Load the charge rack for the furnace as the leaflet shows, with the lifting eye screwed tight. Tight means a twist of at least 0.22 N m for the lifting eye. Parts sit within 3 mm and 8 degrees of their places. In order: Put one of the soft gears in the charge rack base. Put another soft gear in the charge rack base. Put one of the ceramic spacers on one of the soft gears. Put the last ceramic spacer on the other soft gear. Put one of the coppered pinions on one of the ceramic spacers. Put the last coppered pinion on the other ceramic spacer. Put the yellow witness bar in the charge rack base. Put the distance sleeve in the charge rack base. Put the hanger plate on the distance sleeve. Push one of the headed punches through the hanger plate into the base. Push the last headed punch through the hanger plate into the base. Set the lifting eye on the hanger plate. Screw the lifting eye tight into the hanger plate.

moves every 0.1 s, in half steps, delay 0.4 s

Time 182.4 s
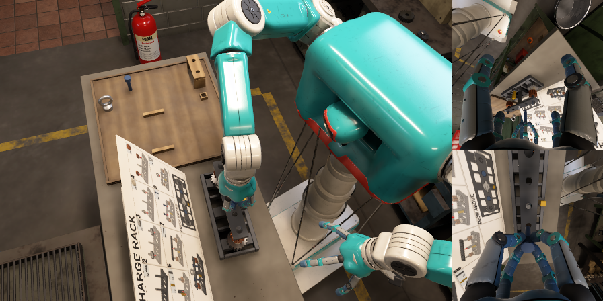C558 R513705339500600500586500449016t500486623i515500623m500515623r486500622e511630408 L567705306466592520520528406126t500573623i573500623m500427623r427500623e647630268

hold
R501496502
hold
hold
R501498502
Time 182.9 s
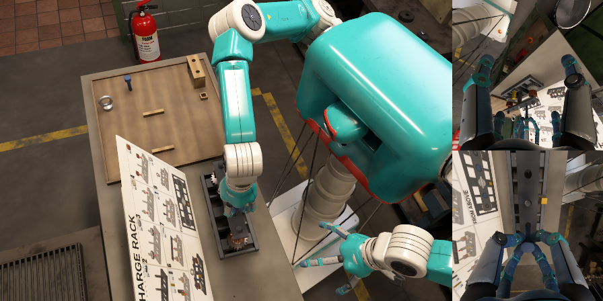C558 R514708339500600500586500449016t500486623i515500623m500515623r486500622e511631407 L566705306466592520520528406126t500573623i573500623m500427623r427500623e647630268

R500498504
R501502506
R501504506
R503506505
R502506503
R502506503
R502506503
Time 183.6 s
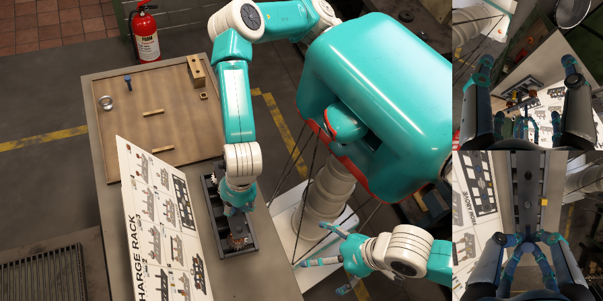C558 R514709339500600500586500449016t500486623i515500623m500515623r486500622e511631408 L566705306466592520520528406126t500573623i573500623m500427623r427500623e647630268

R501506502
R501508502
R501508502
R501508502
R501508502
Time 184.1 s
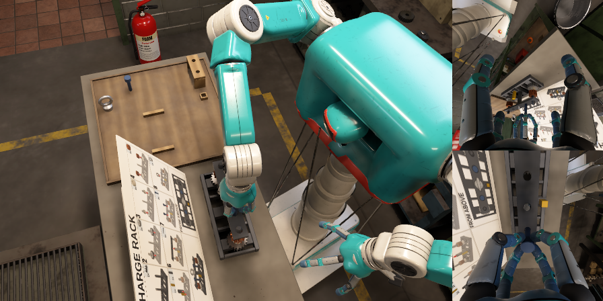C558 R514712340500600500586500449016t500486623i515500623m500515623r486500622e510633408 L566705306466592520520528406126t500573623i573500623m500427623r427500623e647630268

R503508501
R503506501
R501506502
R500508500
R500508500
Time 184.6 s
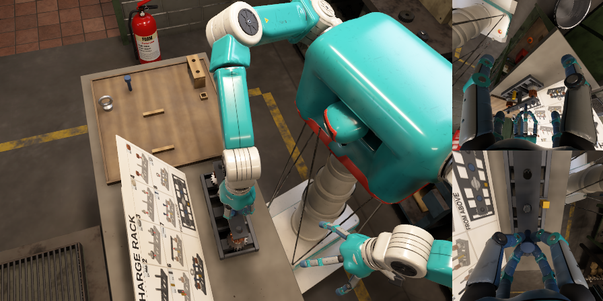C558 R514715340500600500586500449016t500486623i515500623m500515623r486500622e510634407 L566705306466592520520528406126t500573623i573500623m500427623r427500623e647630268

R501508502i482499490r518499490
R503508501
R503508501
R501508502
R500508500
